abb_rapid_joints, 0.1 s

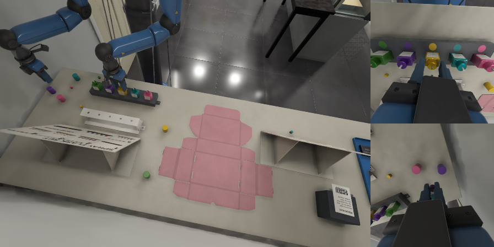R joints 27 -6 105 0 -99 -13, 364 -359 114, 0 1 -100, -25 -97 -1, 13. L joints -43 -6 100 0 -94 -145, 311 -2 88, 0 0 -100, 14 99 0, 38. Torso joints 845. Base. Camera 813 396 827, -44 -3 -90, -18 98 6
T_ROB_R: MoveAbsJ [27.1,-6.1,105.1,0.4,-98.9,-12.6], vmax, fine, tool0;
T_ROB_R: g_MoveTo 13.2;
T_ROB_L: MoveAbsJ [-43.3,-6.2,100.5,0.0,-94.1,-144.9], vmax, fine, tool0;
T_ROB_L: g_MoveTo 38.0;
Set_torso [845.0];
Set_base [0.0,0.0,0.0];

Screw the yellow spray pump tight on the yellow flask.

T_ROB_R: g_MoveTo 7.1;
T_ROB_L: MoveAbsJ [-43.3,-6.3,102.4,0.0,-96.0,-144.9], vmax, fine, tool0;
Set_base [0.0,0.1,0.0];
